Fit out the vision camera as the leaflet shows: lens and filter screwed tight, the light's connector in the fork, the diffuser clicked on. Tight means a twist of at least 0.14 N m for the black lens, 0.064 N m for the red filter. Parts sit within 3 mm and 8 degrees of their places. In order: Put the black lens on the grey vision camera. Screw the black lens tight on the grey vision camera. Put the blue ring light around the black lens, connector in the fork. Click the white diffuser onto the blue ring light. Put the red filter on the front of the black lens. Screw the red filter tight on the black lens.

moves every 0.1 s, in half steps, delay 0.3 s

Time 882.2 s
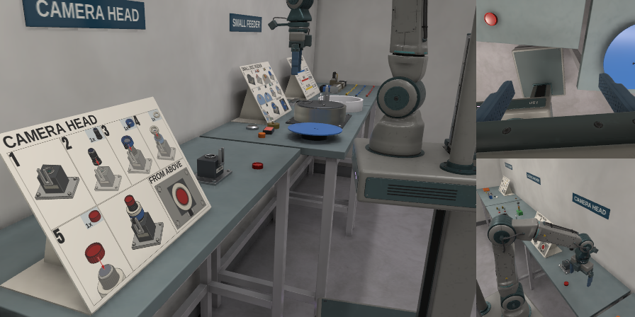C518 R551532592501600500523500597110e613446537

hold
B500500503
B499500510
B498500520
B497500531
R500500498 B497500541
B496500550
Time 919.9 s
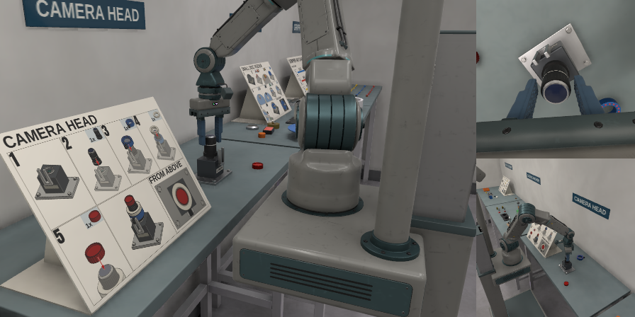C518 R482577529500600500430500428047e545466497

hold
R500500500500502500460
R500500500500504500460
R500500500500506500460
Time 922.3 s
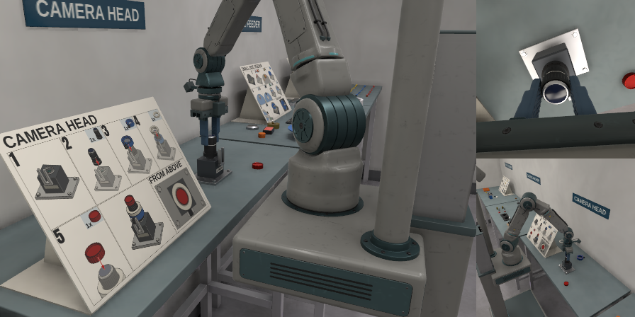C518 R482577529500600501570499572035e522458479

R500500500499622503500
R499500498499622503500
R499500498499620503500
R500500500499620503500
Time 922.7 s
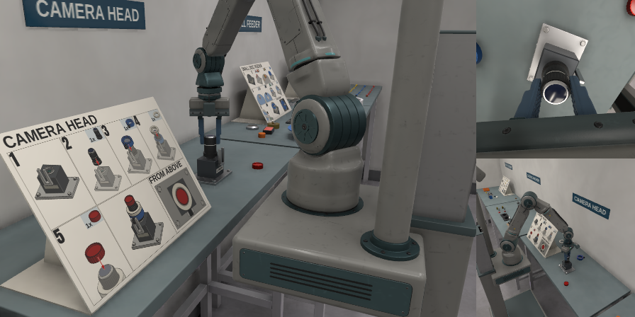C518 R482577529501600501600499492035e518458476

R500500500501622502500
R500500500501622502500
R500500500501618502500
R500500500501604502500
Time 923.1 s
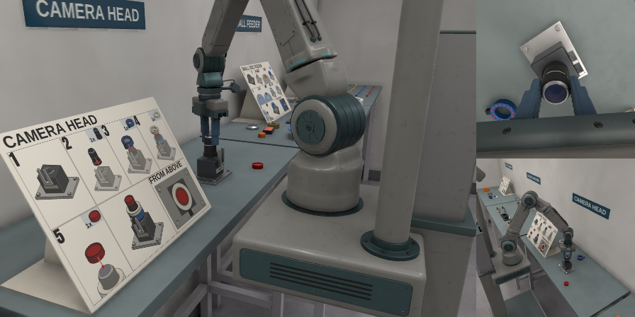C518 R482577528501600500557499418035e513458472

R498500501501586502500e488502490
R498500501501564502500
R498500501501544502500
R498500501500526500500
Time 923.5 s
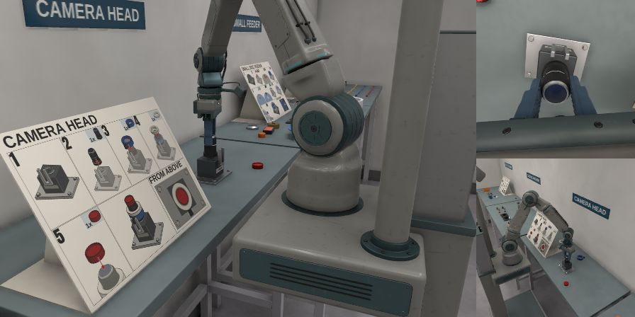C518 R482577528500600500476500403035e507459469

R500500500500514500500
hold
hold
R500500500500502500516
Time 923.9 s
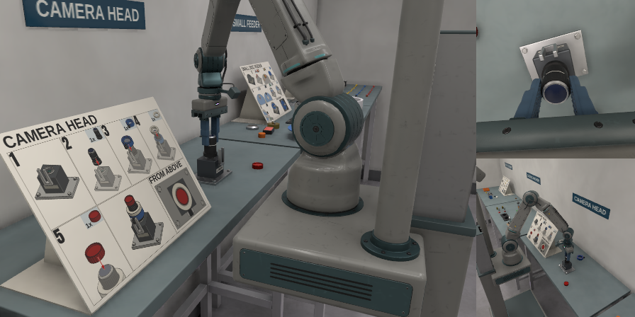C518 R482577528500600500445500417035e506459468

hold
hold
hold
hold
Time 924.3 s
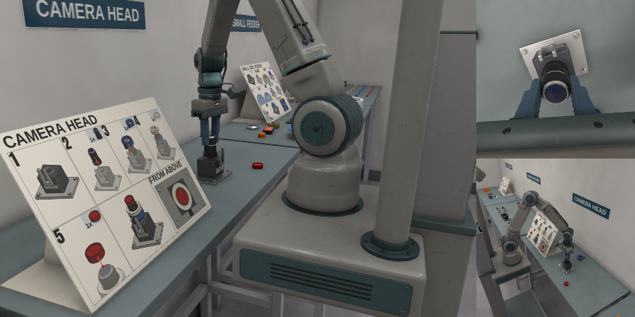C518 R482577528500600500443500418035e505459468

hold
R486488503500488500531
R472478504500470500500
R460482506500440500500
R452496507501414502500
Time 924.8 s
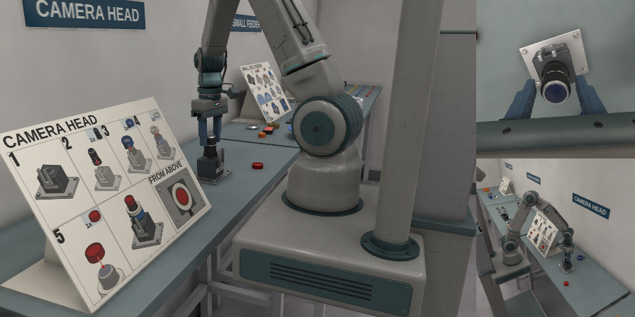C518 R482577528500600500442500418051e505459468

R446508509500396500500
R443512508500388500500
R441514509500386500500
R444516510501386502500
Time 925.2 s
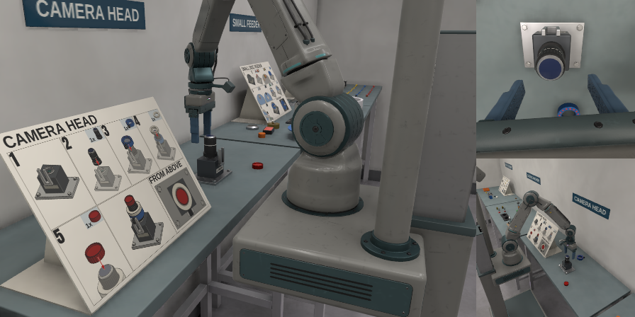C518 R474574530500600500479500402082e505460469

R444518510501386502500e496522540
R443518508501386502500
R443518508500386500500
R443520508500386500500
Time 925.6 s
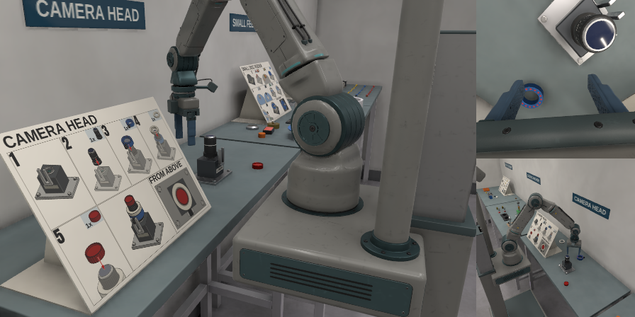C518 R462577532500600500558500419082e502464475

R445522507501388502500
R448524509501390502500
R454524508501400502500
R462524506501414502500
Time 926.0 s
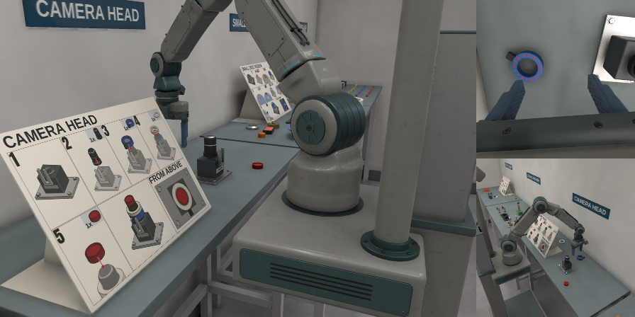C518 R450581534501600500599499489082e500470484

R475524503501438502500
R488520502502462499500
R494512502502482499500
hold
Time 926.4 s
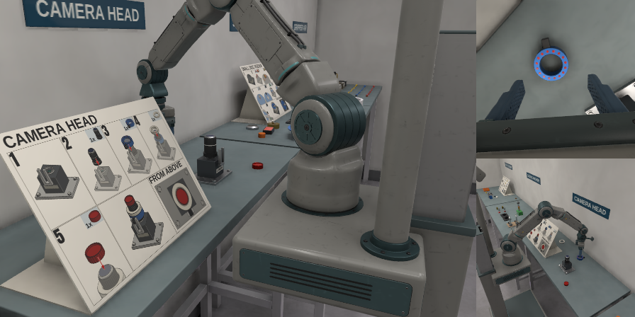C518 R440586535500600500581500558082e498477492

hold
hold
R500516500
R501534502
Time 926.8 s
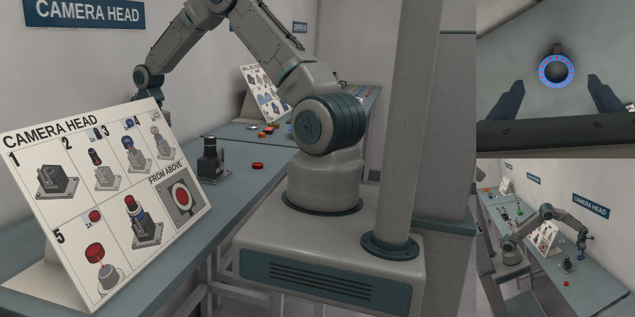C518 R438588536500600500569500572082e497480493

R501546502
R501548502e492526518
R502540499
R500530500
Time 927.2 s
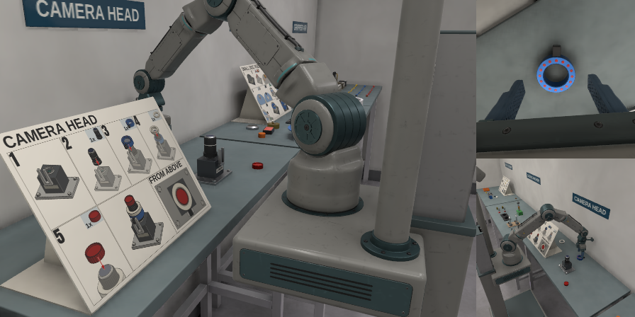C518 R438593536500600500570500572082e496481494

R499518498
R499510498500500500460
R500504500500500500460
R500500500500500500460
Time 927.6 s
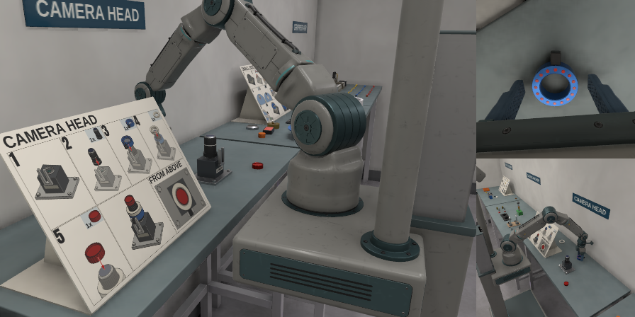C518 R438601536500600500570500572082e494486497

R500500500500500500460
R500500500500500500490
R500500500500500500490
R500500500500500500490
hold
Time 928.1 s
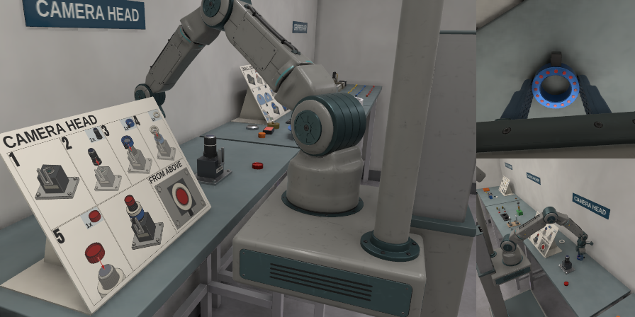C518 R438602536500600500570500572057e494487497

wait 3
R500476500500514500500
R502450499500532500500
R510428498500562500500
R522422496498590501500
R538420494498608501500
R555426493499614498500
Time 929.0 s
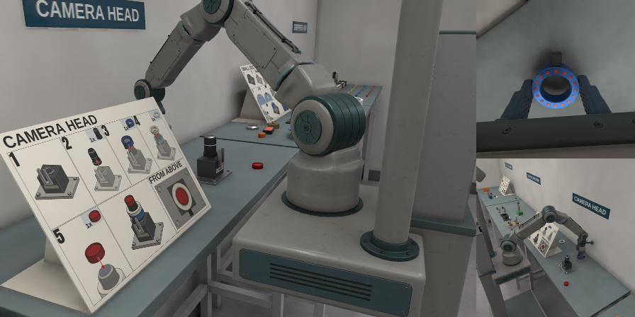C518 R438597536500600500577500564057e494484495

R568436488499616498500
R576444487500618500500
R581450487500618500500e540450451
R584452486497618499500
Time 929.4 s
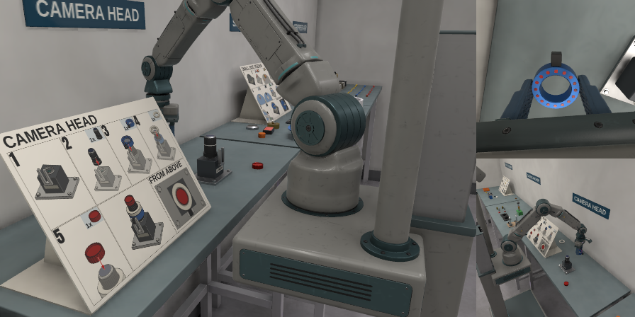C518 R446581535500600500600500495057e498472485

R584456486497618499500
R584460486500616500500
R578472486500604500500
R566486488499588498500
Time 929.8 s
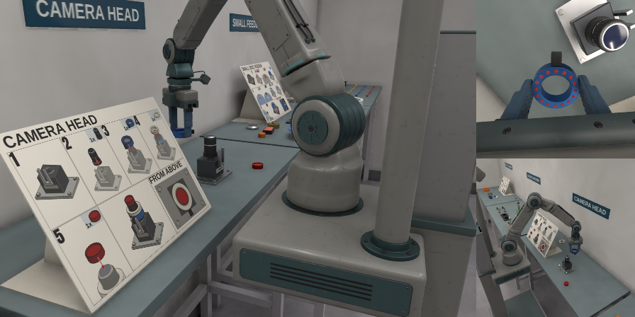C518 R463570532500600500561500421057e506461474

R545506494499562498500
R525518497499538498500
R510518498500518500500
R502512499
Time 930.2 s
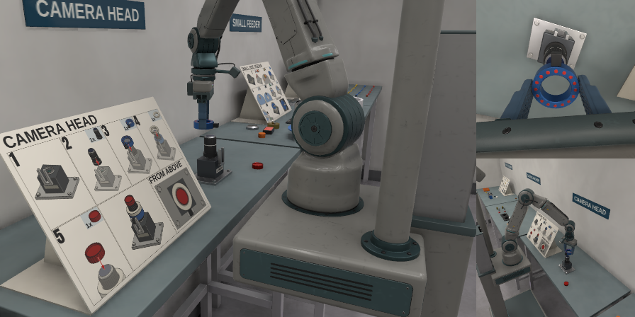C518 R479564529499600500489500401057e513455465

R500506500500500500500
hold
hold
hold
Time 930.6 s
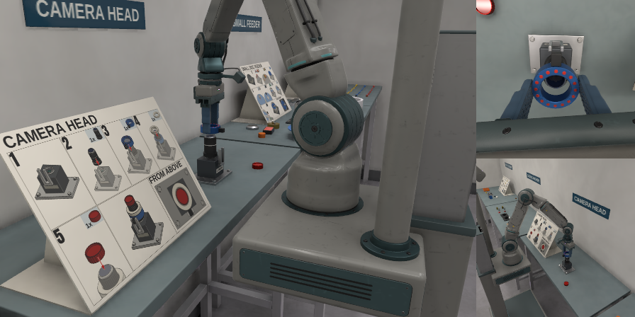C518 R482567528500600500472500404057e513455465

R500506500
R500512500
R502516499
R502516499
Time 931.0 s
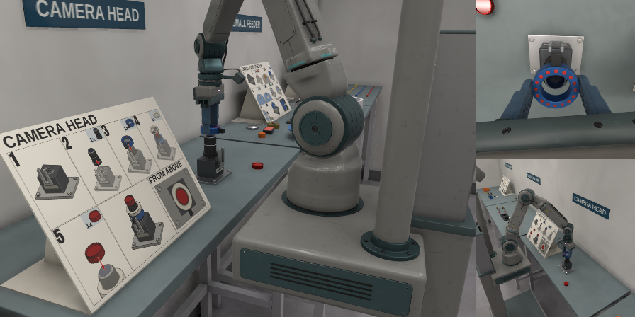C518 R482567528500600500472500404057e512456465

R500516500
R500518500
R500524500
R502528499
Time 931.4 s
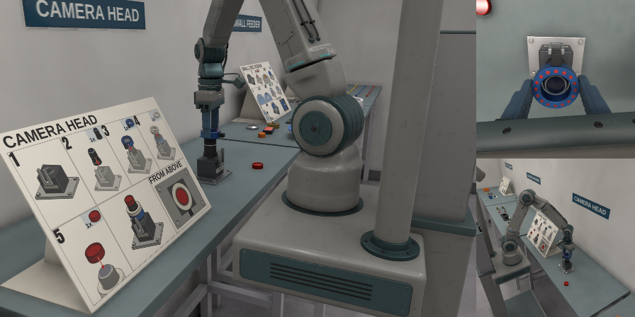C518 R482571528500600500472500404057e511456466

R502528499
R502524499
R502522499
R502520499
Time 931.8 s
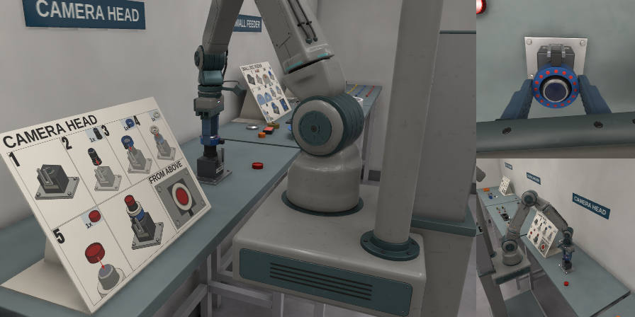C518 R482576528500600500472500404057e509458468

R502516499
R502514499
R502510499
R502508499
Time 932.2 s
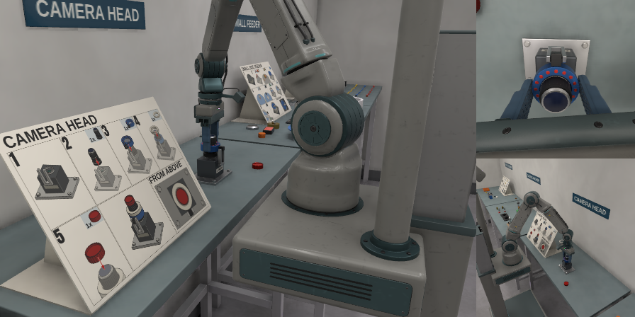C518 R482581528500600500472500404057e507460471

hold
hold
R500500500
hold
hold
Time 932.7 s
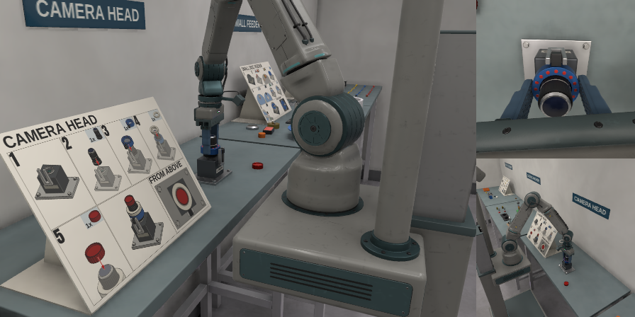C518 R482582528500600500472500404057e506461472

hold
hold
hold
hold
hold
R500500500500500500516
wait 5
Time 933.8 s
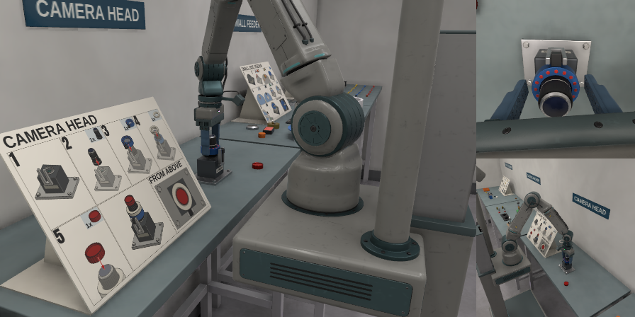C518 R482582528500600500472500404073e506461472

R496478501500496500509
R485456501500486500500
R455450487500464500500
R421462470500444500500
R398478454500432500500
R390492445500428500500
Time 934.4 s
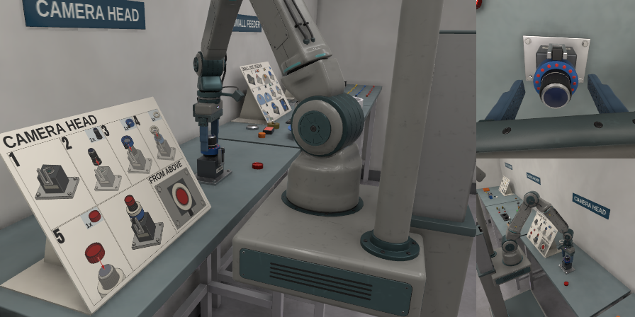C518 R481578528500600500476500403082e507459470

R391500440500428500500
R390502438500428500500
R390504434500428500500
R395506430500428500500
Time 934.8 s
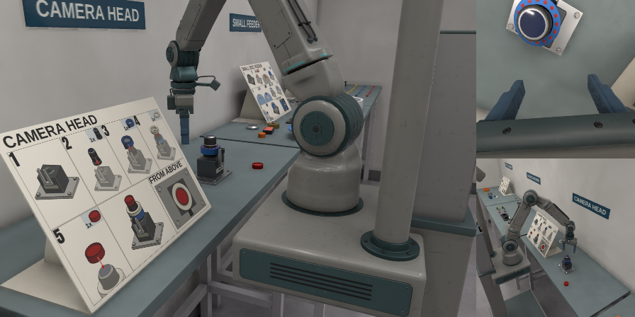C518 R462572520500600500522500402082e504459466

R403510423500426500500
R413512413499426503500
R422514403499426503500
R430518398500426500500
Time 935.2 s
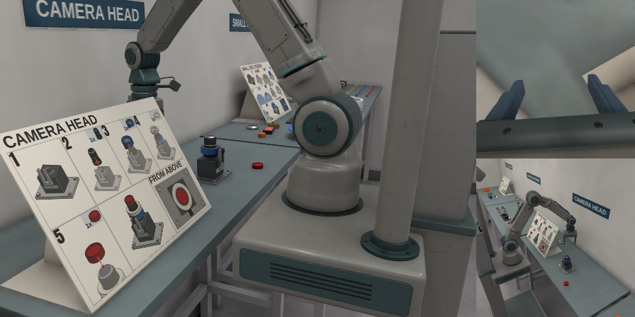C518 R439573506501600500569500427082e496463464

R435524394500426500500e467522486
R440532396500430500500
R451540414499440503500
R462546431499454503500
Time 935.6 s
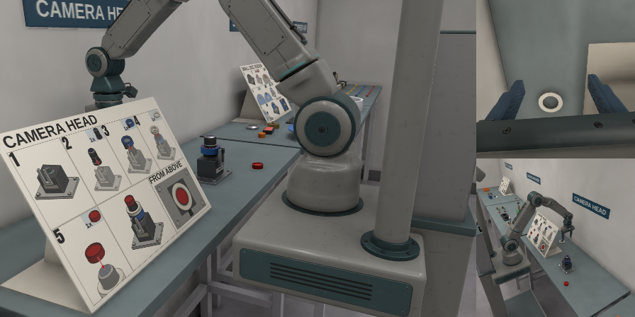C518 R421576487500600500597500474082e488467460

R479544461500474500500
R492536484500488500500
R499522496
hold
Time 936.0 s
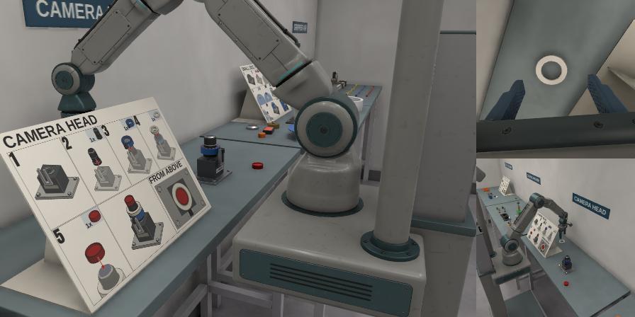C518 R411584468500600500598500518082e480473458

hold
hold
R501512504
R502528506
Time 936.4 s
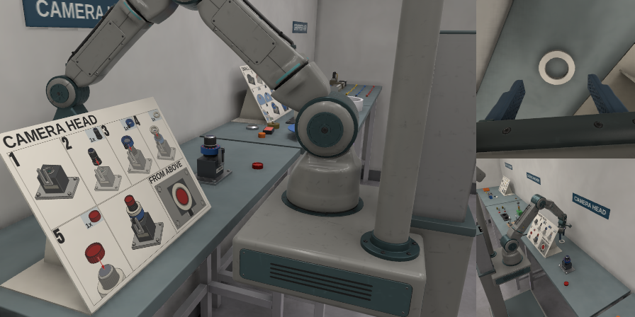C518 R409589466500600500597500524082e477476457

R502542506
R501546504
R501542502
R500530500
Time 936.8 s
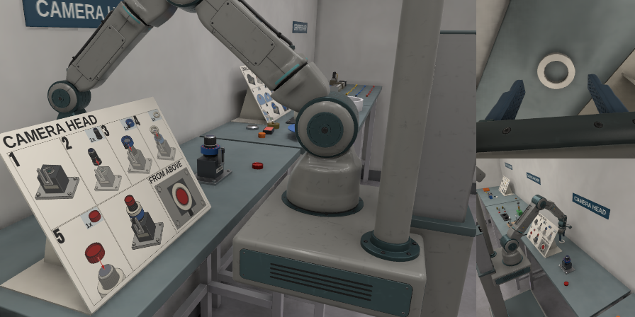C518 R410593466500600500597500523082e476477458

R500518500
R500510500500500500460
R500504500500500500460
R500500500500500500460
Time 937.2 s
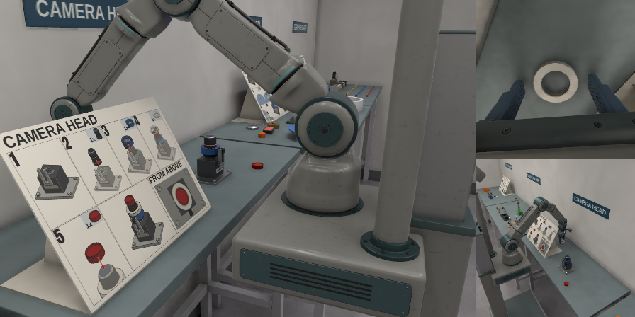C518 R410601467500600500597500523082e473482459

R500500500500500500490
R500500500500500500490
R500500500500500500490
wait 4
R502474506
R509448514
R525426533500502500500
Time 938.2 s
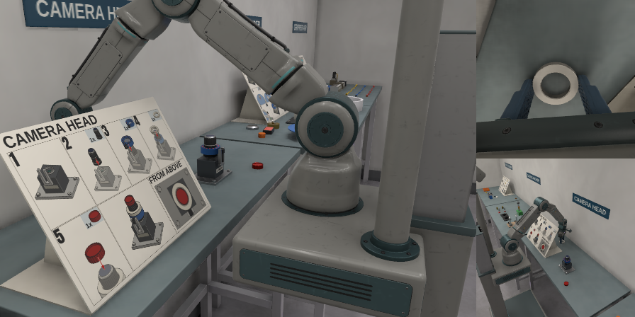C518 R410602467500600500597500523057e472482459

R539420554500504500500
R552420572500504500500
R560424582500504500500
R566430587
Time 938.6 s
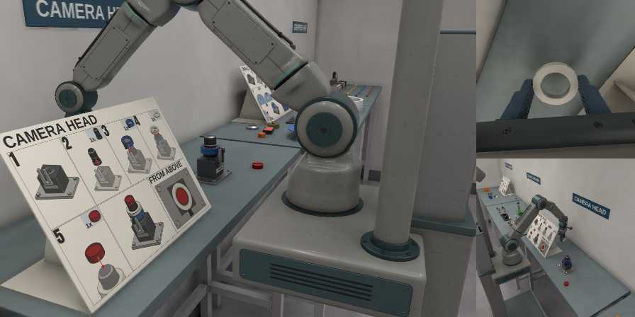C518 R413591471500600500597500523057e478477459

R570434587499504498500
R576440585e568464522
R582446583
R591456579500498500500
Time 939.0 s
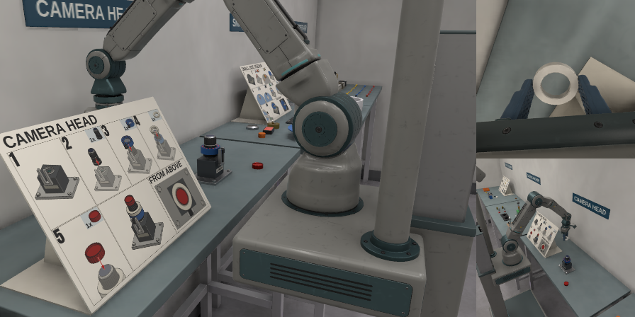C518 R426575489500600500598500520057e492466464

R600466574500496500500
R605474570502492499500
R608480567502490499500
R610488566500488500500
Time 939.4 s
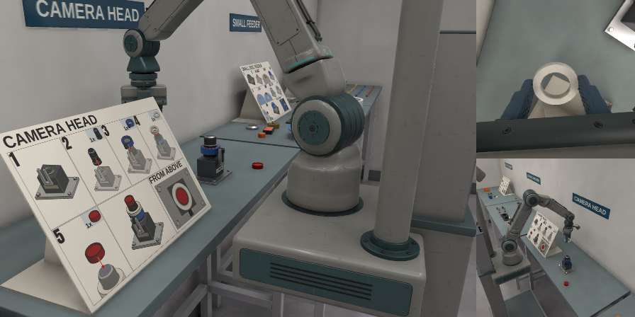C518 R444564506500600500598500520057e506459467

R609496564500488500500
R597508556499490498500
R580520543501492497500
R551528528
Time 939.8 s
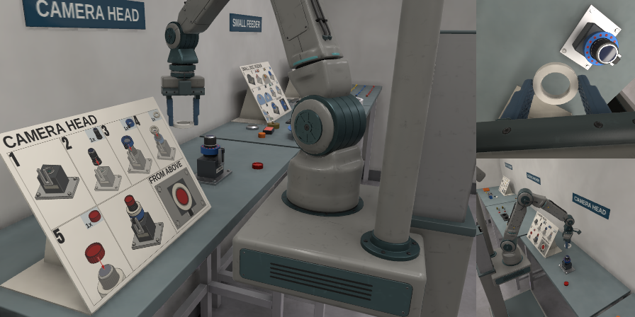C518 R467561520499600500596501528057e518454468

R527530516500498500500
R508524505
R501514502
hold
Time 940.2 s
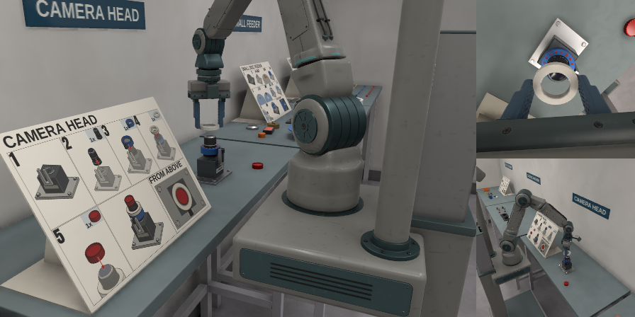C518 R482565528500600500595500532057e523454470

hold
R500500500
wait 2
R498504501
R496510501
R496514501
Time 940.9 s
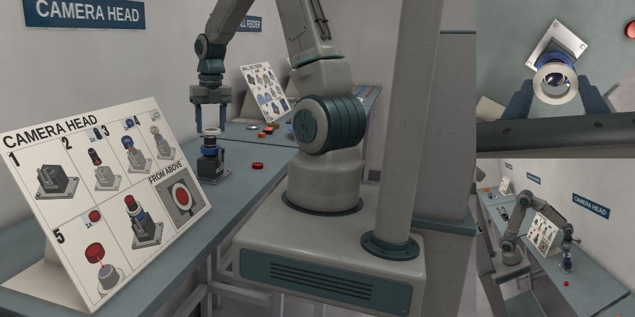C518 R482568528500600500595500532057e523455472

R498514501
R500516500
R500520500
R500522500
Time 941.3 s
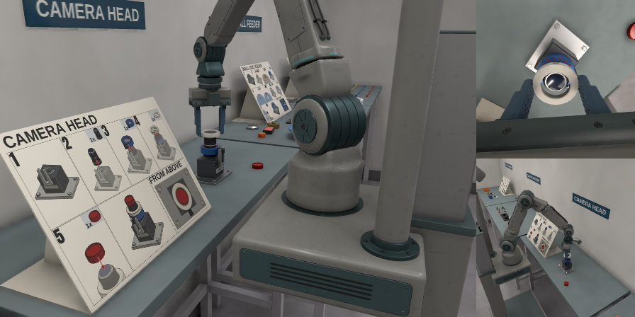C518 R482570528500600500595500532057e522456473

R500524500
R500522500
R500518500
R500512500
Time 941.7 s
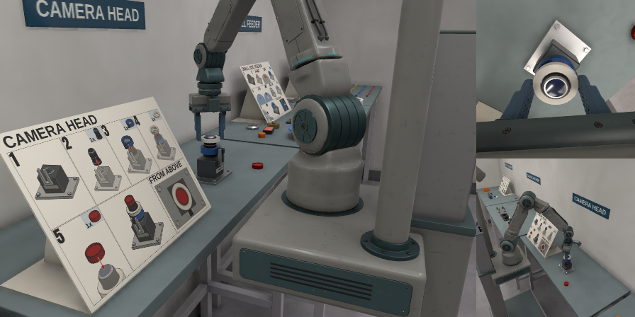C518 R482574528500600500595500532057e521457475

R500510500
R500508500
R500510500
hold
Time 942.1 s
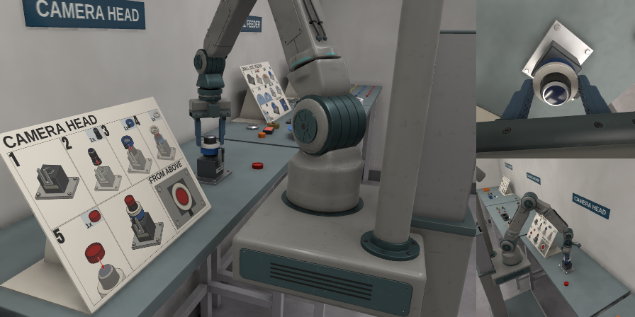C518 R482578528500600500595500532057e519458477

hold
R500500500
hold
hold
hold
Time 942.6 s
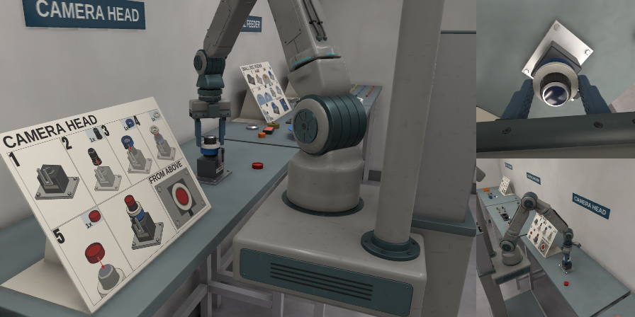C518 R482578528500600500595500532057e519458478

R500500500500500500516
hold
hold
hold
hold
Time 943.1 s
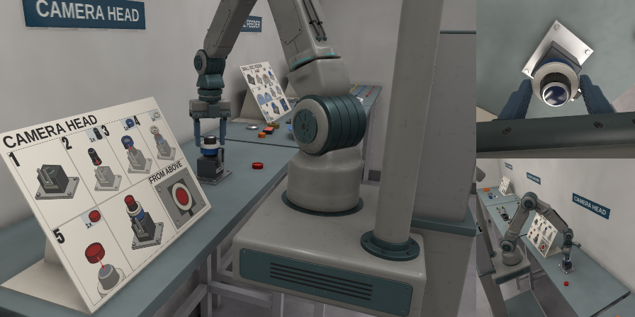C518 R482578528500600500595500532073e519458478

hold
R500480500500498500500
R503458501500494500500
R511430507500488500500
R524422514500482500500
R553456534500478500500
